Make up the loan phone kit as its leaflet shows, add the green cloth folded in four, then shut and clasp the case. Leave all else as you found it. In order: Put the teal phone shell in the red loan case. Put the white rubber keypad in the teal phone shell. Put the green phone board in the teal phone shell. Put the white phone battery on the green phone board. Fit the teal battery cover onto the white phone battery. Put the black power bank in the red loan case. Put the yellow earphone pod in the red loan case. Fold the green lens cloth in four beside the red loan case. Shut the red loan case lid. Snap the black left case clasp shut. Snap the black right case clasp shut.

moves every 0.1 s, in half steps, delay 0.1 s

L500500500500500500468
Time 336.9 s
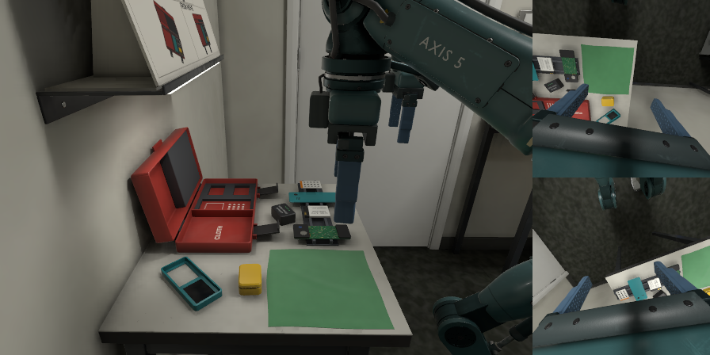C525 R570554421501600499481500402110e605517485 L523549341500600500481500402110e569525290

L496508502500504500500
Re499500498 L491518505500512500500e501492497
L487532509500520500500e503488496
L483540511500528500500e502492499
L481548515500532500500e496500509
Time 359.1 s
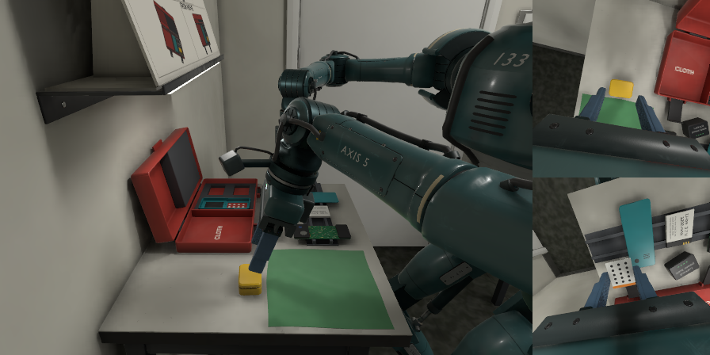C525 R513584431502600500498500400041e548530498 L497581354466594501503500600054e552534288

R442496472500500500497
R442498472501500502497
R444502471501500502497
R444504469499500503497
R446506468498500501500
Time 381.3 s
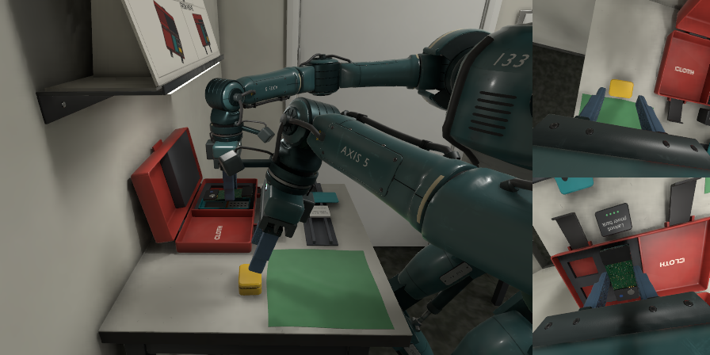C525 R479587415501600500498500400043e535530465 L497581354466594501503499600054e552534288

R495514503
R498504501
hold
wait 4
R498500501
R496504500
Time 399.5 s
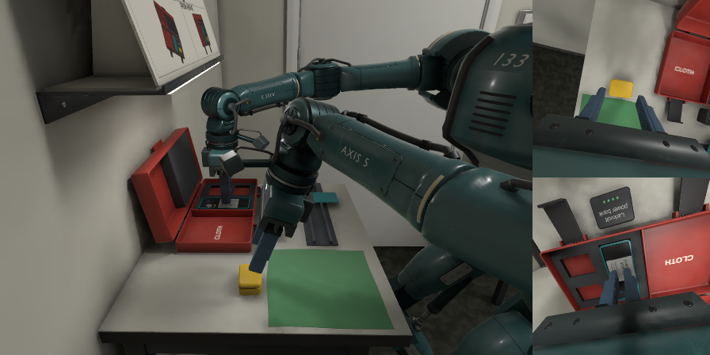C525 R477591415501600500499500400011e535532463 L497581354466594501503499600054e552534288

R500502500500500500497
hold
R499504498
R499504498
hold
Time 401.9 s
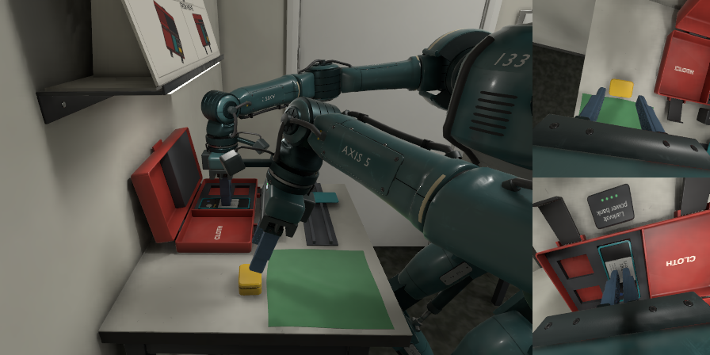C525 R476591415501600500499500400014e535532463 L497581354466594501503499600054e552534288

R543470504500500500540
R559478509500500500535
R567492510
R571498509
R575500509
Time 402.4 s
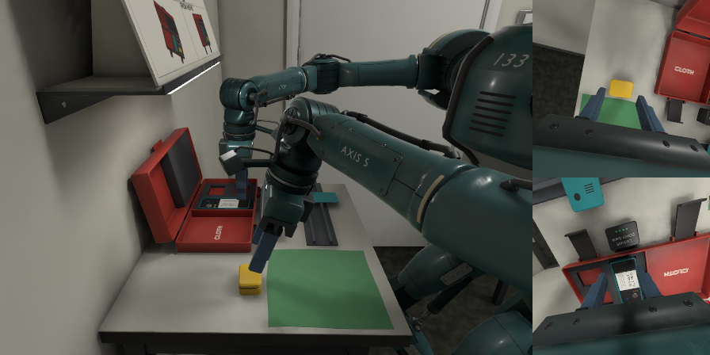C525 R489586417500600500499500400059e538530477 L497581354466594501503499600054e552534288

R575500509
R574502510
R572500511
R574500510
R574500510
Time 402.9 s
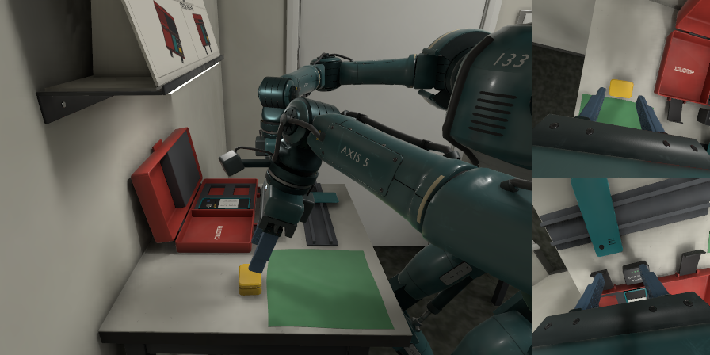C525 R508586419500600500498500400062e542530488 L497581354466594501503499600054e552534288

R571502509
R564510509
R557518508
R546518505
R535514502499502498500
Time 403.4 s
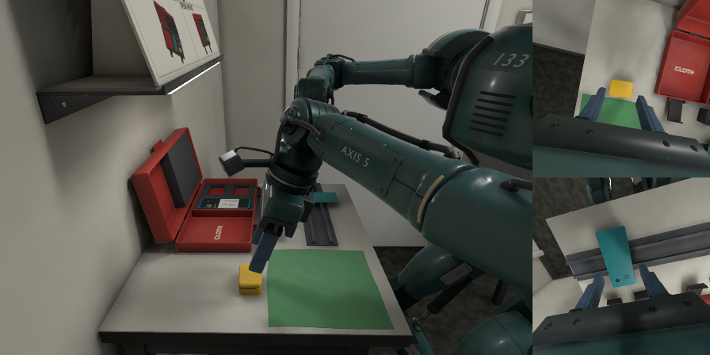C525 R524588422500600500499500400062e545532494 L497581354466594501503499600054e552534288

R518508499
hold
hold
hold
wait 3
R496506500500498500500
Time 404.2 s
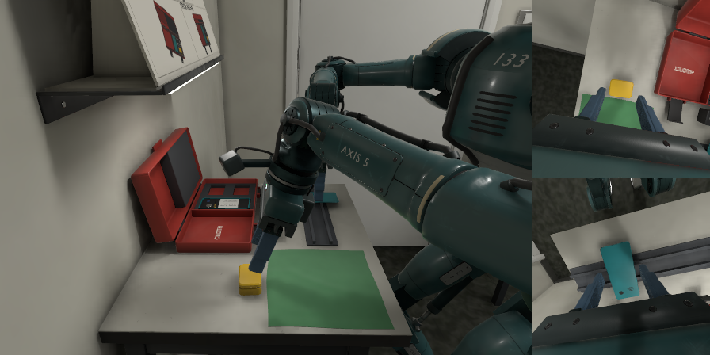C525 R529590422501600499498499400062e546533495 L497581354466594501503499600054e552534288

R491510500
R491514500
R496512500
R500508500
hold
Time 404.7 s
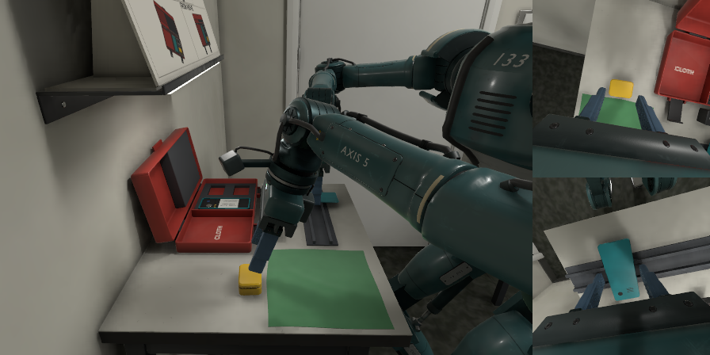C525 R527592422501600499499499400062e546534495 L497581354466594501503499600054e552534288

hold
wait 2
R498500501500500500493
hold
R500502500500500500493
R500502500500500500493
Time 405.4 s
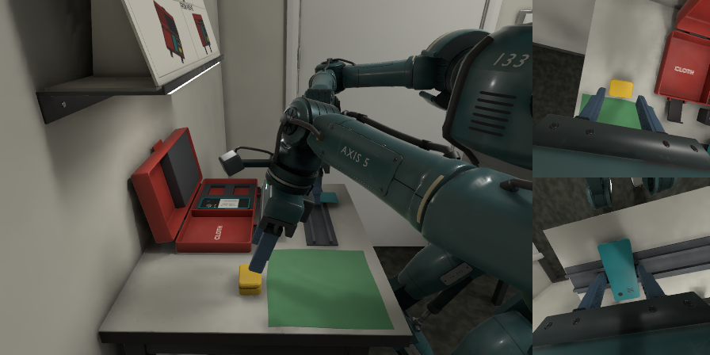C525 R527592422501600499499499400052e546534495 L497581354466594501503499600054e552534288

R500500500500500500493
R500500500
hold
R500500500500500500493
R500500500500500500504
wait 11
R499488498
R497472499
R490458499
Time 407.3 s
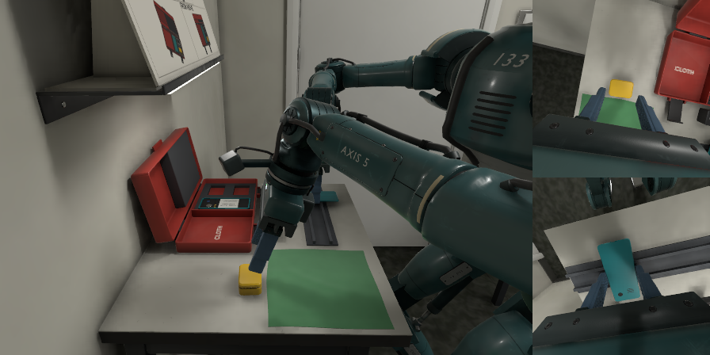C525 R527590422501600499498499400049e546533495 L497581354466594501503499600054e552534288

R481456499
R463470495
R449488494
R439500492
R439502492
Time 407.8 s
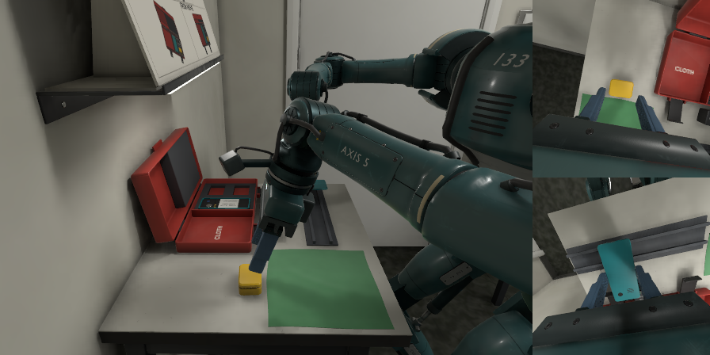C525 R517584420502600499498500400049e544530491 L497581354466594501503499600054e552534288

R439502492
R441498491
R441498491
R441498491
R441500491
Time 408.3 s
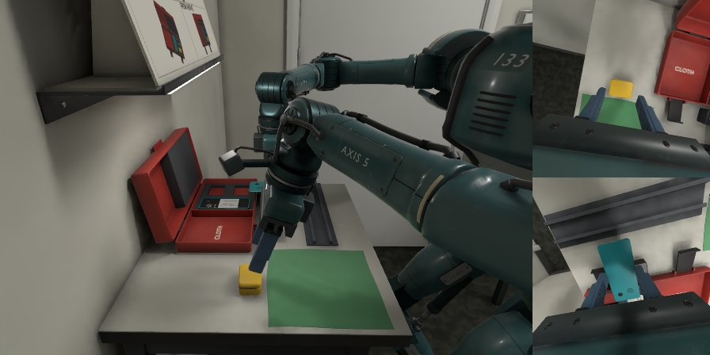C525 R501584418502600499499499400049e540530483 L497581354466594501503500600054e552534288

R441500491
R441502491
R441502491
R441502491
R442504493
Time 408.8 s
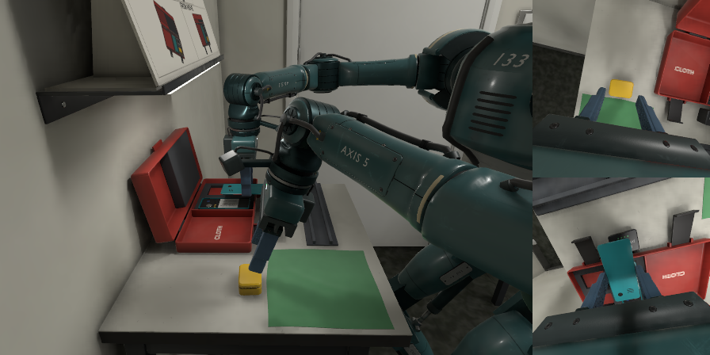C525 R486584416502600499498499400049e536529471 L497581354466594501503500600054e552534288

R449512494
R460520494
R475526495
R486526499
R493518499
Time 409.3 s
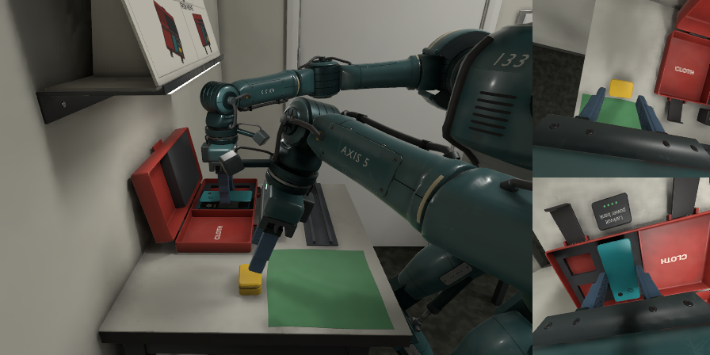C525 R476589415502600499498499400049e535531462 L497581354466594501503499600054e552534288

hold
hold
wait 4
R499502503
R498504505
R497506504
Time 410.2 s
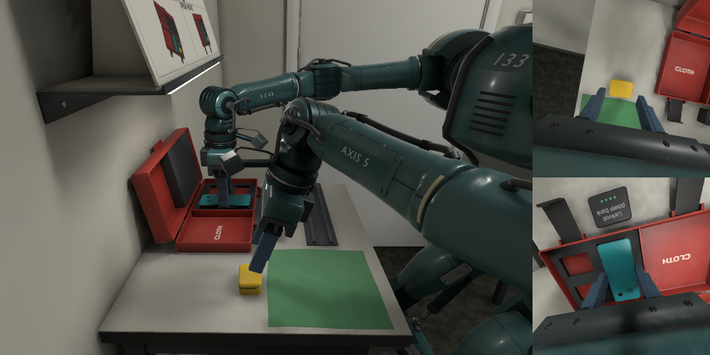C525 R476590415501600499499499400049e535532462 L497581354466594501503499600054e552534288

R497506504
hold
hold
hold
hold
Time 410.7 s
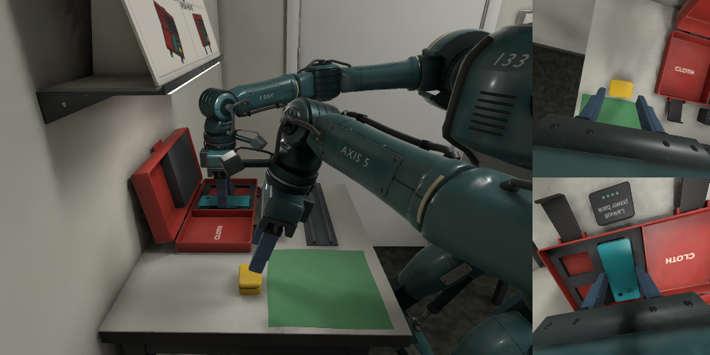C525 R476591416501600499499499400049e535532462 L497581354466594501503499600054e552534288

hold
hold
hold
R501500497
R501502497
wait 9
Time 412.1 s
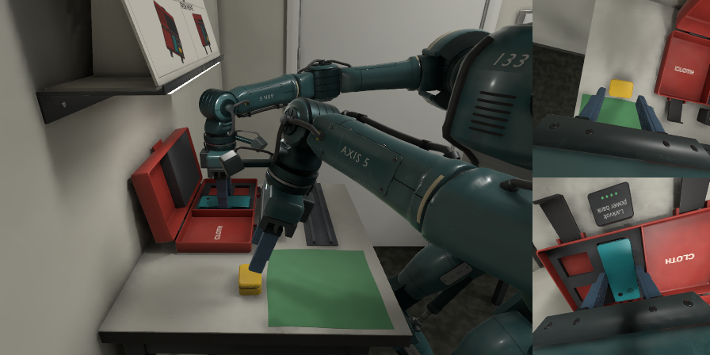C525 R476591415501600499499499400049e535532462 L497581354466594501503499600054e552534288

hold
hold
R500502500
hold
R500502500
R500502500
hold
R500504500
hold
R500500500
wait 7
R500500500
R500502500
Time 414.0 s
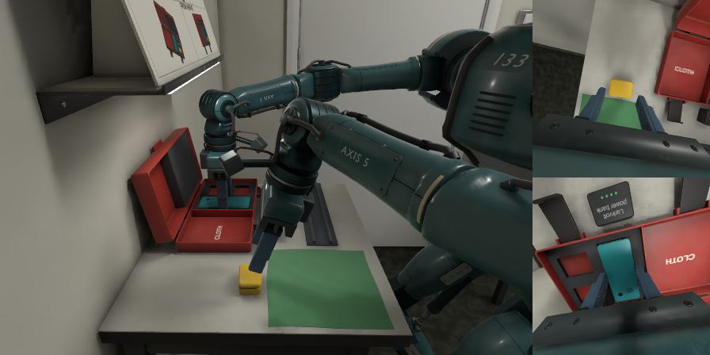C525 R476592415501600499498499400049e535533462 L497581354466594501503499600054e552534288

R500504500
hold
R500504500
hold
R500506500
hold
R501508502
hold
hold
R500510500
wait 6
R500506500
R500504500
R500500500
R500496500
hold
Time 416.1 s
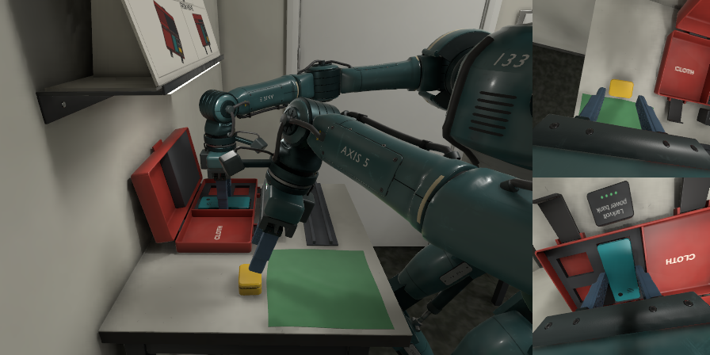C525 R476592415501600499498499400049e535533462 L497581354466594501503499600054e552534288

R500494500
hold
R500496500
hold
hold
hold
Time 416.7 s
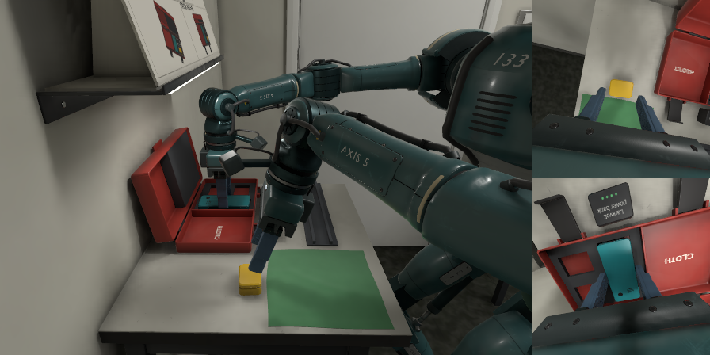C525 R476591415501600499498499400049e535532462 L497581354466594501503499600054e552534288

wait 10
R500500500
R500504500
hold
R502504499
R500502500
hold
hold
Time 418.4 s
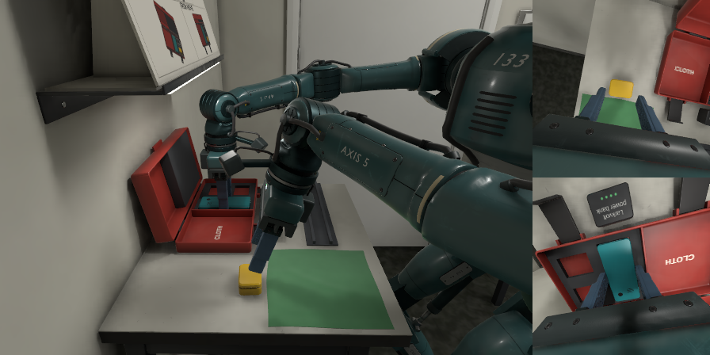C525 R476592415501600499499499400049e535533462 L497581354466594501503499600054e552534288

R502500499
hold
hold
R500500500500500500514
R500500500500500500506
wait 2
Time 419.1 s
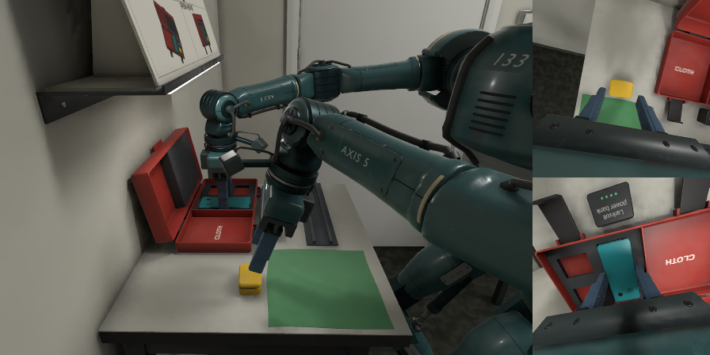C525 R476592415501600499499499400049e535533462 L497581354466594501503499600054e552534288

hold
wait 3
R500488500
R503476501
R510464501501500502500
R521464498500500504500
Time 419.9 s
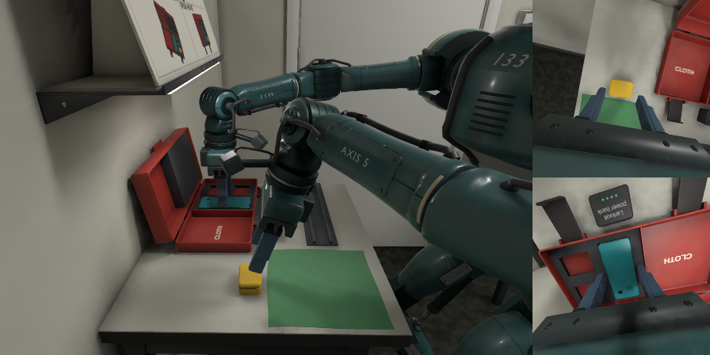C525 R476589415501600499498499400055e535531464 L497581354466594501503499600054e552534288

R534474495500500509500
R545490494501500511500
R549500494501500511500
R551500493499500512500
R551500493499500512500
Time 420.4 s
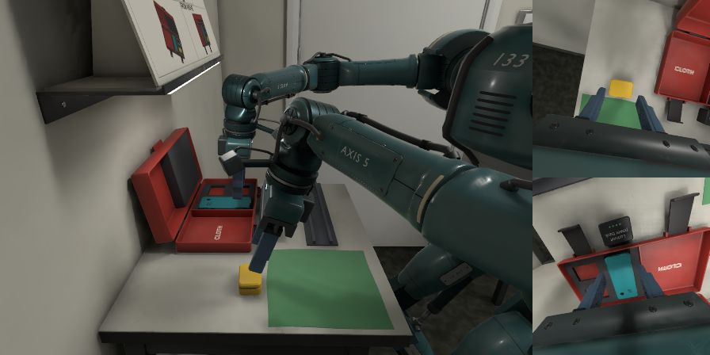C525 R485584414493600500499500400055e537529473 L497581354466594501503499600054e552534288

R553500492499500512500
R548500492500500509500
R542500493500500509500
R533500494501500506500
R527500495500500504500
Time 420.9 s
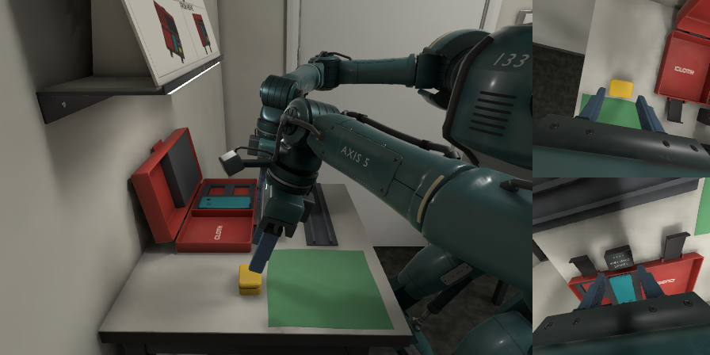C525 R499584412482598500499500400055e539529481 L497581354466594501503499600054e552534288

R515500499
hold
R500502500500500500500
hold
hold
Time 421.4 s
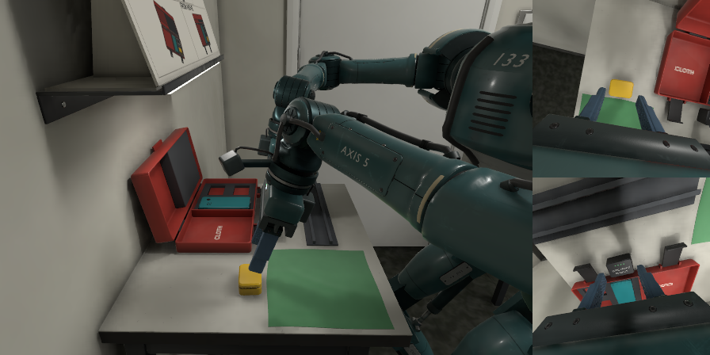C525 R501584412480598500498500400055e539529482 L497581354466594501503499600054e552534288

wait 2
R498508501500498500505
R496518502500496500500
R497526504500496500500
R496526502
R496524502
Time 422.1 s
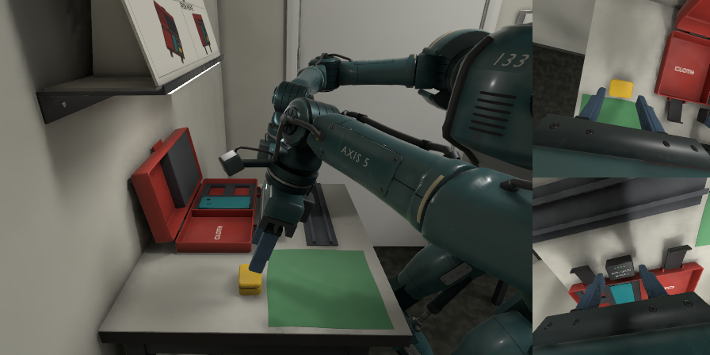C525 R501587412481598500501500400060e540530482 L497581354466594501503499600054e552534288

R497522499
R500516500
hold
hold
hold
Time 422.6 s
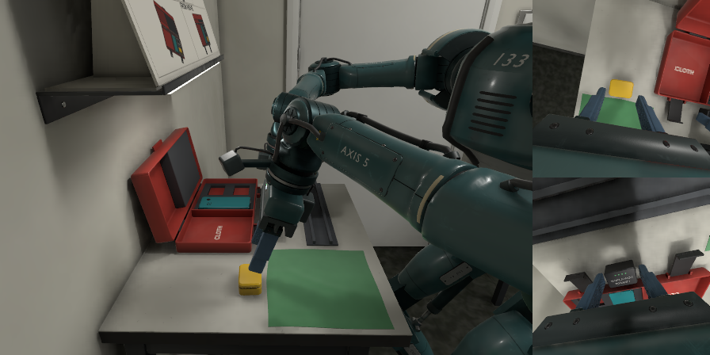C525 R500592412481598500501500400060e540532482 L497581354466594501503499600054e552534288

R500500500500500500493
hold
R500500500500500500493
R500500500500500500493
hold
R500500500500500500493
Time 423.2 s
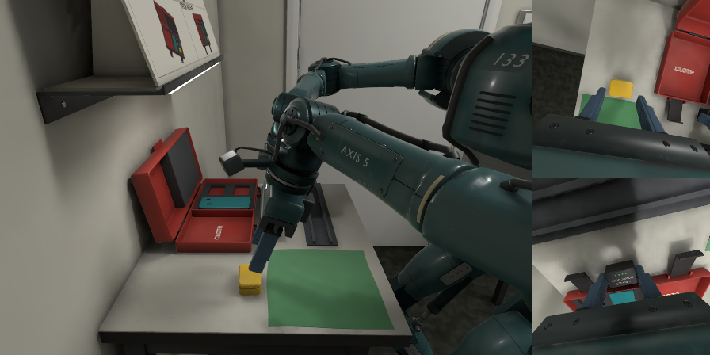C525 R500592412481598500501500400049e540532482 L497581354466594501503499600054e552534288

hold
R500500500500500500493
R500500500500500500504
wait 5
R498486501 L498502501500500500507
R498472501 L498506501500498500500
R493458504 L498510501500496500500
R486456508 L496514500500496500500
R469468519 L496514500500496500500
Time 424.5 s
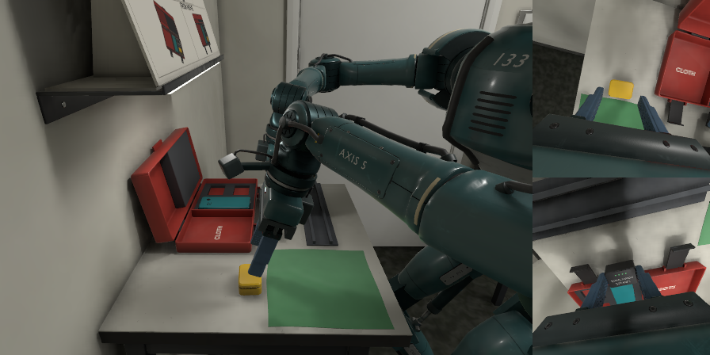C525 R499586413480598500501500400049e540530482 L496583354466594501501499600061e552535289

R456490528 L496514500500496500500
R450500534 L496512500498496501500
R450500534501502502500 L496512500498496501500
R452500533 L496512502
R451502531 L496514502
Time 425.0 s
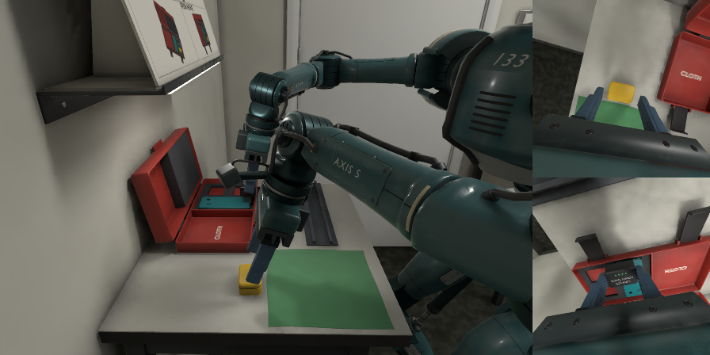C525 R488583420480598500500500400049e540528483 L495586354466594499497500600061e551536290

R450500529500502500500 L498514501
R448498530 L497514499
R450498534 L497514499
R453500535 L497514499
R457506530 L498512501
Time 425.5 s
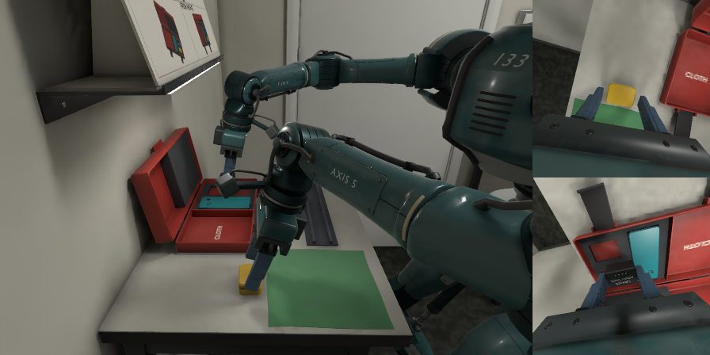C525 R474584430481598500499500400049e539528482 L494590354466594499497500600061e551538290

R463510524 L498510501
R475518518500502500500 L497508499
R488520511 L499506498
R496514505
R498504501
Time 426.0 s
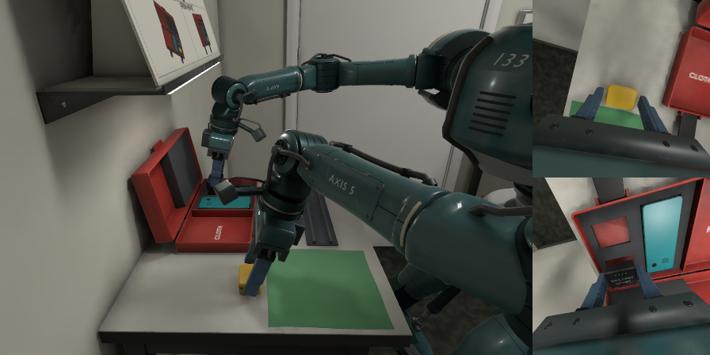C525 R468587434481598500498500400049e539530480 L494592354466594499497500600061e551539291

L500500500
R500500500
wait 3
R500502500
R502506499
R502510499
R502510499
